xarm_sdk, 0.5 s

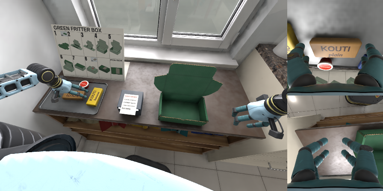R 409 -313 872, 9 1 -100, -10 99 0, 34, tips 18 -25 131, 19 25 131, -19 25 131, -19 -25 131. L 363 524 770, 22 5 -98, -25 97 0, 112, tips 18 78 124, 19 -78 124, -19 -78 124, -19 78 123. Base. Head 17 56. Camera 120 21 1320, 53 16 -83, 29 -96 0
right.set_servo_cartesian([409.3, -312.8, 872.0, -179.8, 4.9, -174.0])
right.set_gripper_position(257)
right.move_thumb(18.5, -25.1, 131.0)
right.move_index(18.6, 24.8, 130.7)
right.move_middle(-18.6, 24.7, 131.2)
right.move_ring(-18.6, -25.1, 131.3)
left.set_servo_cartesian([362.9, 524.0, 769.9, -179.8, 12.8, -165.7])
left.set_gripper_position(850)
left.move_thumb(18.5, 78.2, 123.5)
left.move_index(18.6, -78.2, 123.5)
left.move_middle(-18.6, -77.6, 124.1)
left.move_ring(-18.6, 78.3, 123.5)
base.move(0.0, 0.0, 0.0)
head.move(17.1, 56.1)

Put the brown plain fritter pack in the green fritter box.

right.set_servo_cartesian([409.3, -312.7, 871.9, -179.9, 5.0, -174.0])
right.set_gripper_position(258)
right.move_index(18.6, 25.2, 130.8)
right.move_middle(-18.6, 25.3, 131.4)
right.move_ring(-18.6, -25.2, 131.4)
left.set_servo_cartesian([361.0, 523.8, 760.8, -179.9, 12.9, -165.7])
left.move_thumb(18.5, 74.9, 125.7)
left.move_index(18.6, -75.7, 125.3)
left.move_middle(-18.6, -61.5, 131.2)
left.move_ring(-18.6, 62.5, 130.5)
base.move(-0.1, 0.0, 0.0)
